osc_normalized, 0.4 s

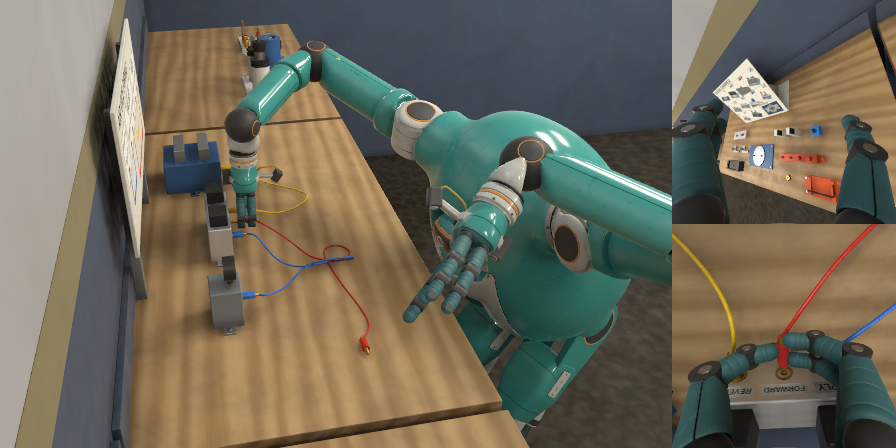R 439 -387 42, 3 -1 -100, 32 95 0, 5, tips 0 -14 130, 12 7 131, -12 10 131. L 501 360 332, 83 25 -50, -23 -67 -71, 126, tips 0 75 145, 12 -74 147, -12 -74 147. Base. Camera 934 906 859, -42 -75 -51, -87 49 0

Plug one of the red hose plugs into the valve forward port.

[0.058, -0.015, 0.000, 0.000, 0.000, 0.000, 1.00, 0.000, 0.000, 0.000, 0.000, 0.000, 0.000, 0.000, 0.000, 0.000, 0.000, 0.000, 0.000, 0.000, 0.000, 0.000, -1.00, 0.000, 0.000, 0.000, 0.000, 0.000, 0.000, 0.000, 0.000, 0.000, 0.000, 0.000, 0.000]
